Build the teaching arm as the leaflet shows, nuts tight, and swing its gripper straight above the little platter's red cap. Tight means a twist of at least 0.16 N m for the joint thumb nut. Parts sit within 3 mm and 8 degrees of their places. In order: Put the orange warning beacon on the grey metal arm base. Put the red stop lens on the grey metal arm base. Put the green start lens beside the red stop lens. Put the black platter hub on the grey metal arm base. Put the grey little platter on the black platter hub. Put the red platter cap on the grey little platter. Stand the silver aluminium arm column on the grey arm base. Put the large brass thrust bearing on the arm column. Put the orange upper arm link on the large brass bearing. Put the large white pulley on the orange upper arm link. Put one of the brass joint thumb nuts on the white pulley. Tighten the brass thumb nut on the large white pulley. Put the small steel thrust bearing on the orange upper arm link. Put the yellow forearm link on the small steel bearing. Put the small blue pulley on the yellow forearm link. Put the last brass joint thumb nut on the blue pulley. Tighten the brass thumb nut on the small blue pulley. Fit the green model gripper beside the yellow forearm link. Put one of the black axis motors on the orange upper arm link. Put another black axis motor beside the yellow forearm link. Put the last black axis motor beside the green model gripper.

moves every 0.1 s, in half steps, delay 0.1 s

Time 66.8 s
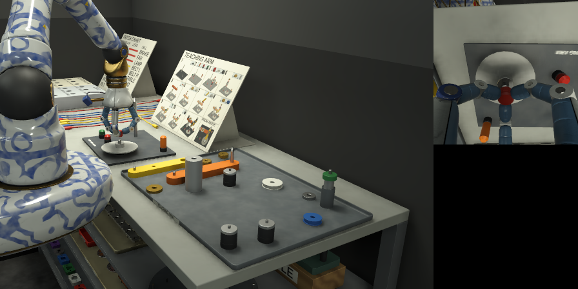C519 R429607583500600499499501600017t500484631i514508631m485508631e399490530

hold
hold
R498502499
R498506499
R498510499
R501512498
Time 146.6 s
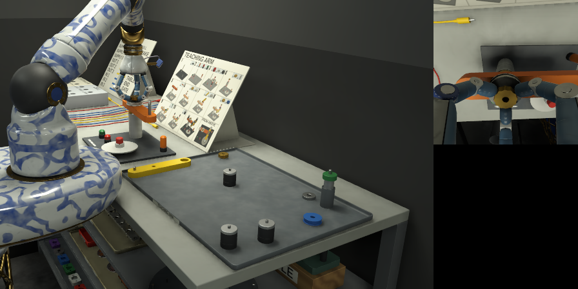C519 R434589624500600500500500400030t500477632i520511632m480512633e442504546

hold
Rt500506498i493496497m509494496
R500496500
R500494500
Rt500506497m509494494
hold
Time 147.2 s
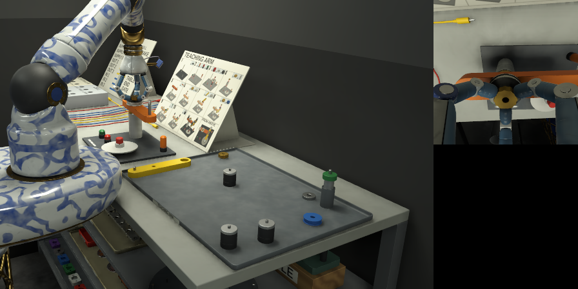C519 R434589624500600500499500400027t500479632i518510632m481511632e442504546

hold
R500496500500548500500
R500496500502596501500
R500496500503614499500t500507496i492496495m510493493
R500496500500614500500t500508496i490496494m511492493
R500498500500614500500t500509495i488495493m512491491e468488505
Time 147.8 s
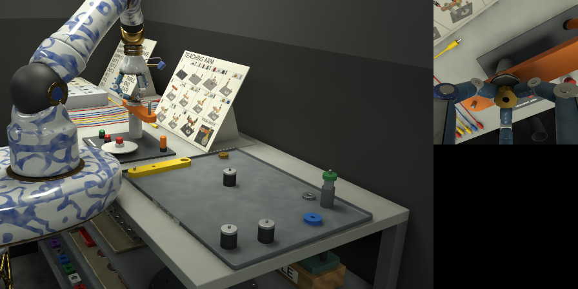C519 R434589624500600500455500411027t500479632i519510632m481512632e439502546

R500496500500614500500m512490491
R500496500500616500500
R500496500500614500500
R500496500500614500500
R500496500500614500500
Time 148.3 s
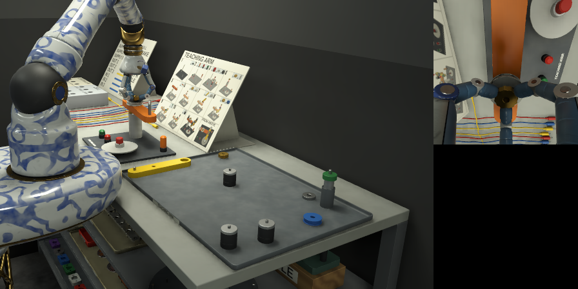C519 R434589624500600500400500497026t500479632i519510632m482511632e432500547

R500496500500616500500
R500496500500614500500
R500496500500614500500
R500496500500616500500
R500496500501614498500
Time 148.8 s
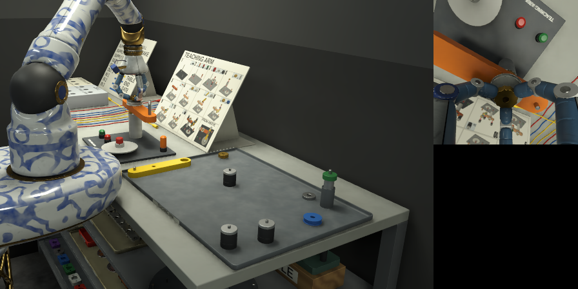C519 R434589624500600499449500586026t500479632i519510632m482511632e425499548

R500496500501612498500
R500496500502614501500
R500496500502614501500
R500496500500616500500
R500496500501616498500
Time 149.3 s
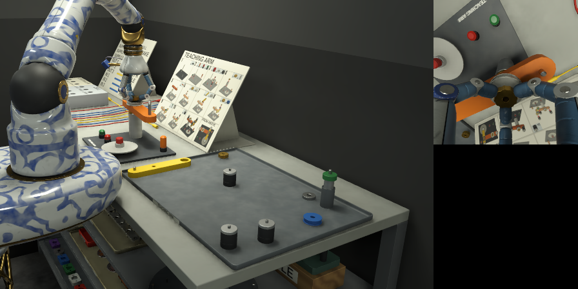C519 R434589624499600500551501586026t500479632i519510632m482511632e419499549

R500496500501612498500e468502505
R500496500500614500500
R500496500500614500500
R500496500501610498500
R498496499501586498500
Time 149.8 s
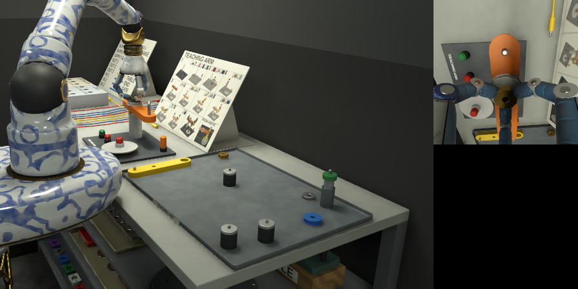C519 R434589624499600500599501486026t500479632i518510632m481510632e412500551

R498496499500558500500
R500496500500546500500
R500496500500542500500
R498496499500542500500
R498496499500542500500
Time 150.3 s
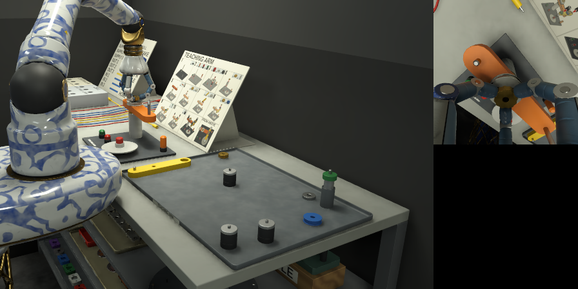C519 R434589624500600500576500435026t500479632i518510632m481511632e409501551

R498496499498542499500
R498496499498542499500
R498496499500544500500t500509494i487496493m512490490
R498496499501542498500
R498496499501544498500
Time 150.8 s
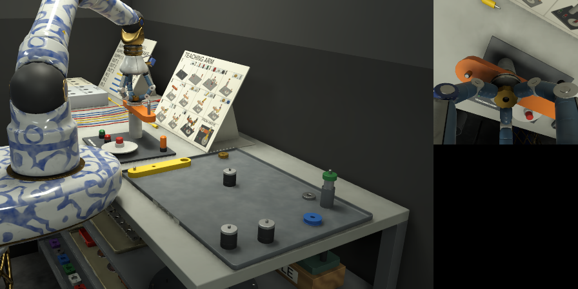C519 R434589624500600500545500411026t500479632i519510632m482511632e406502552

R500496500500544500500
R500496500500544500500
R498496499500542500500i486498493m510487491
R498496499500532500500
R501496498500520500500
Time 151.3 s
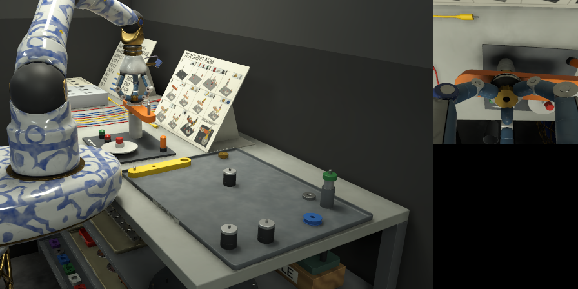C519 R434589624500600500503500400026t500480631i520508632m483512632e404503552

R500500500500494500500
hold
Ri485499492m509487491
hold
hold
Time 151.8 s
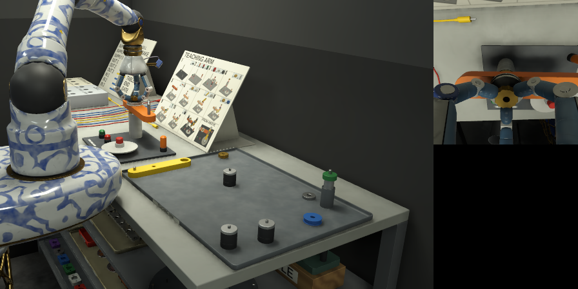C519 R434589624500600500501500400026t500480631i519509632m482511631e404503552

R498498499500510500500
R498498499500516500500
R500498500500512500500
Ri484500492m509487491
hold
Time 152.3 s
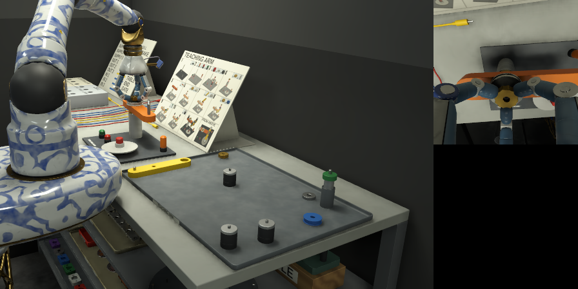C519 R434589624500600500494500400026t500480631i519509632m483511631e404503552

hold
R498496499t500504498i492499497m505494496
R498494499t500501500i500499500m501500500
Rt500499500i501500500m499500500
Rt500498500i501501500m499501500
Rt500498499i501501499m498501499
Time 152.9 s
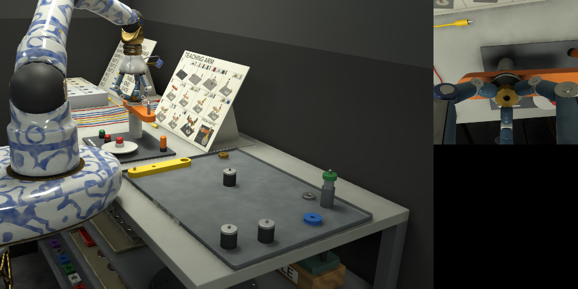C519 R434589624500600500493500400029t500478632i522510633m482512632e403503552

R501498498t500497499i501501499m497501499
Rt500495500i504503499m495502500
Ri503503500
Rt500497501m497501501
R500502500i500502501
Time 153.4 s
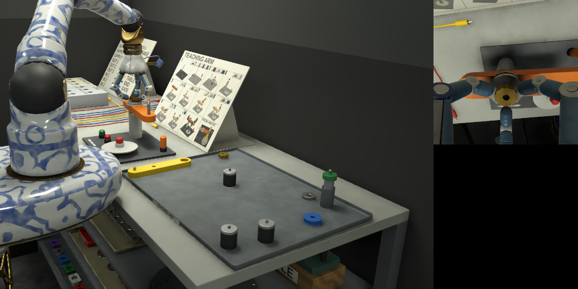C519 R434588624500600500493500400038t500473632i524512632m477514632e403503552

hold
hold
hold
R501484498
R502468496500498500500t500499500i501500499m498501500
R509450491500492500500
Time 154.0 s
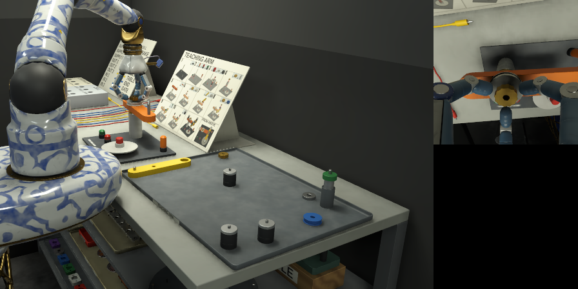C519 R434588624500600500493500400040t500472632i525514633m476514632e403502552

R524442481500482500500i501500500
R553452456500468500500
R579474434500454500500
R589496423500450500500
R592514423498450499500
